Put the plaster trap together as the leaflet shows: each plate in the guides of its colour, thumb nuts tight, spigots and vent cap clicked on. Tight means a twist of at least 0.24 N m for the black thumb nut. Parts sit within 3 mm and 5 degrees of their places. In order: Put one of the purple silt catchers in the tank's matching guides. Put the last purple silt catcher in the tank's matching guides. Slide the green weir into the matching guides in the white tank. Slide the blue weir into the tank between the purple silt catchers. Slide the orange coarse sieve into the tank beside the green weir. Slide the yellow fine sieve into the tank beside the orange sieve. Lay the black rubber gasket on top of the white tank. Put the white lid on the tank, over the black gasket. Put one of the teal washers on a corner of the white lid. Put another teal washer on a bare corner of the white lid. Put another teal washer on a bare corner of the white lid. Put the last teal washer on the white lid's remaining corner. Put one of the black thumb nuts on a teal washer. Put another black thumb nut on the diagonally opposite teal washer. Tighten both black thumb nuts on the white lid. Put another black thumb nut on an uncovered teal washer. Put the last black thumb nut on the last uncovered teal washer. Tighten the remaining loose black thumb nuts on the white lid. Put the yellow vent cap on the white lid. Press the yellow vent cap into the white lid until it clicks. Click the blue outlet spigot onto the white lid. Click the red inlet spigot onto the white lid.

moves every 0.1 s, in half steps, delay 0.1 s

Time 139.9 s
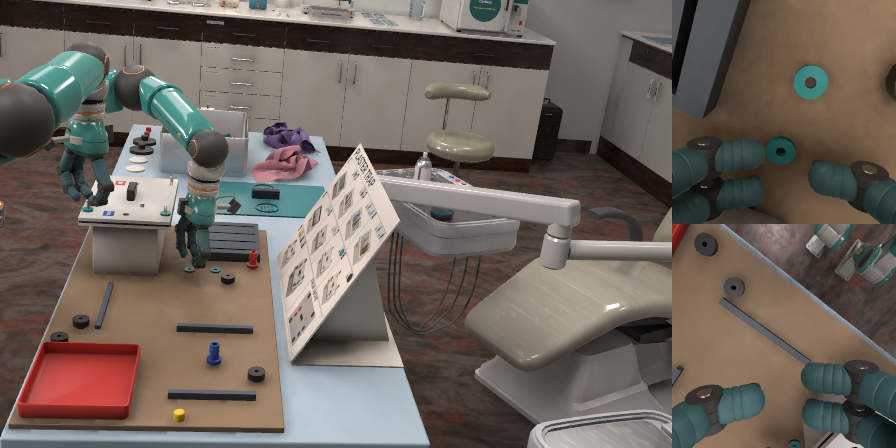C522 R406630578501600499428501570019t500481630i512517631m488517631e404575504 L445673618491600500544504410022t500521629i512482630m488482630e405603676

L494524504i500499500m500499500
L494528504
L496528502t500496500i500504500m500504500
L498516500t500495500i500505500m500505500
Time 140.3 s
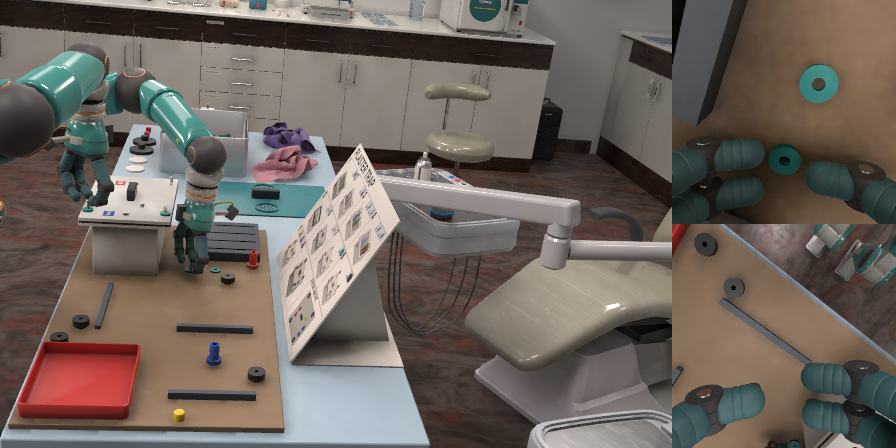C522 R406630578501600499428501570019t500481630i512517631m488517631e405575504 L444677618490600500544504410022t500520629i512481631m488481630e406605677

L498506500
Lt500497500i500505500m500505500
Lt500497501m500505500
L500504500i500504501m500505500
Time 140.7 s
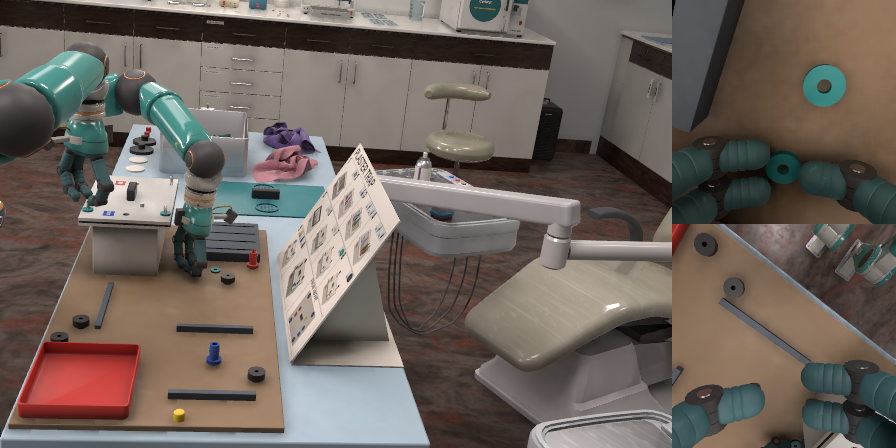C522 R406630578501600499428502570019t500481630i512517631m488517631e405575504 L444678618491600500544504410014t500516629i512485630m488486631e406605677

L500502500t500497501i500504501m500505500
Lt500501500i500501500m500501499
L498500500t500497497i500503498m500503497
Lt500494496i500505497m500505496
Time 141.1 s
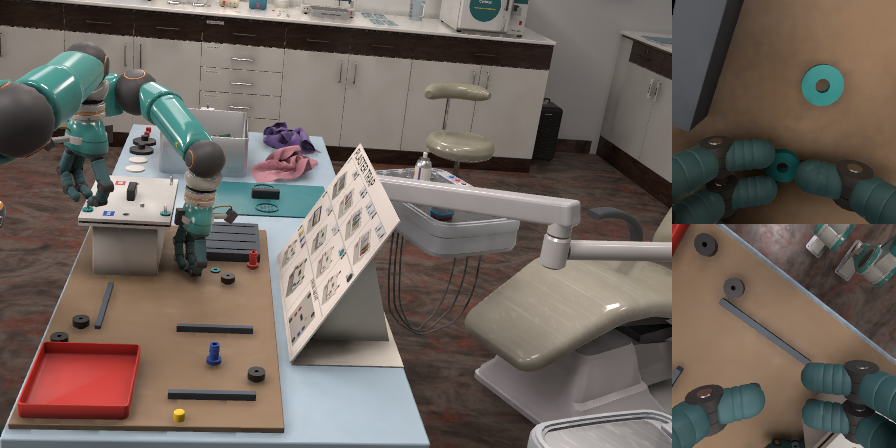C522 R406630578501600499428501570019t500481630i512517631m488517631e405575504 L444678618491600500544504410010t500515629i512487631m488489631e406605677

L500496500t500493496m500506496
L502490500t500493497i500506497m500507497
L502482500
L502474500
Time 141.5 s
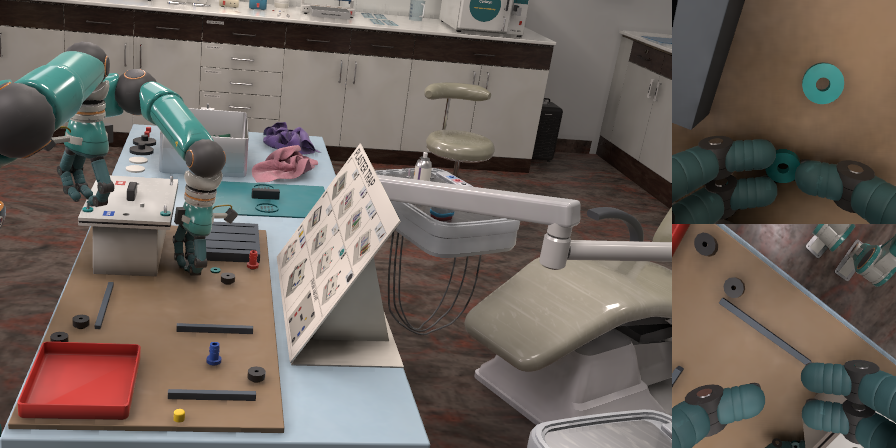C522 R406630578501600499428501570019t500481630i512517631m488517631e405575504 L444677618490600500544504410010t500515629i512487630m488489631e406605677

L504464500
L506442500
L506420500
L500398504500498500500e488448497
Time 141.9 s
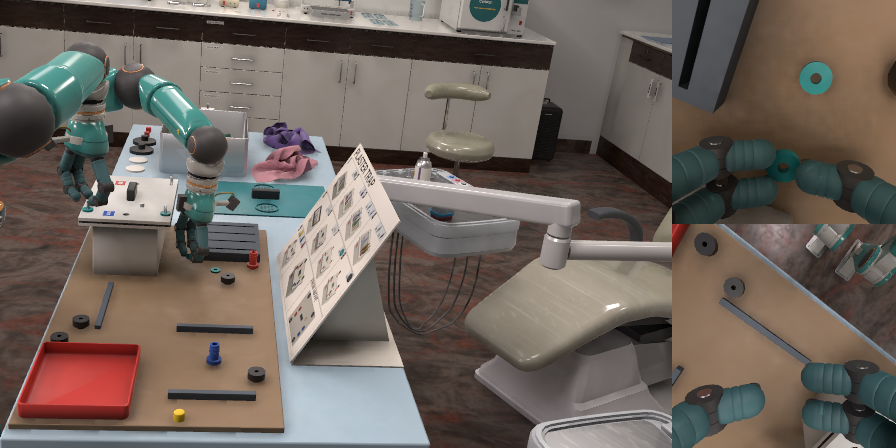C522 R407630578501600499428501570019t500481630i512517631m488517631e405575504 L445667618491600500544504410009t500515629i512487630m488489631e404599677

L487390511500492500500e479438509
L458402530500482500500
L427428546502474500500
L409454557502468500500
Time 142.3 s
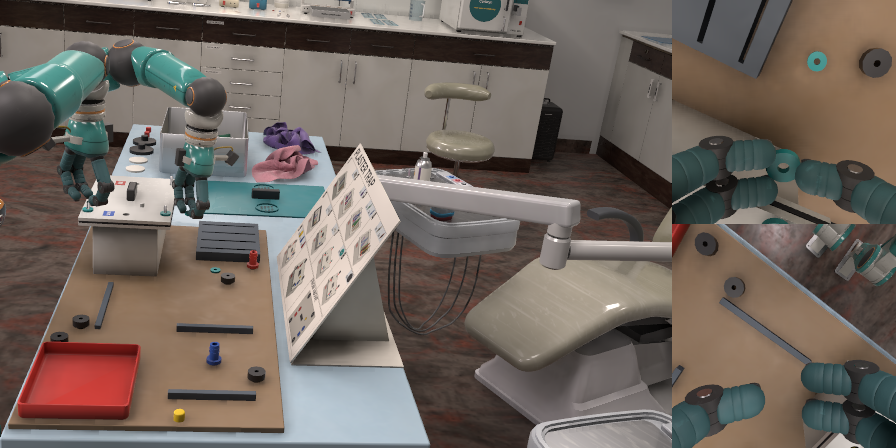C522 R407630577501600499428501570019t500481630i512517631m488517631e404575504 L442647621491600499550504413009t500515629i512487630m488489631e400589681

L398470560500464500500
L396478562500464502500
L394478564500464502500
L394480562500462502500
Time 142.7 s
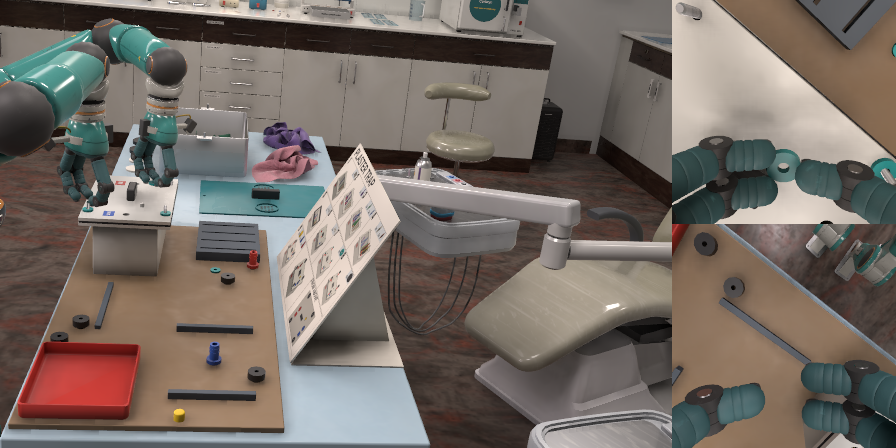C522 R406630578501600499428501570019t500481630i512517631m488517631e404575504 L418638636492600497572503431009t500515629i512487630m488489631e381583704

L394480560500462502500e402492571
L396484560500464502500e396498564
L407494553500468504500e405510557
L438518535500480504500
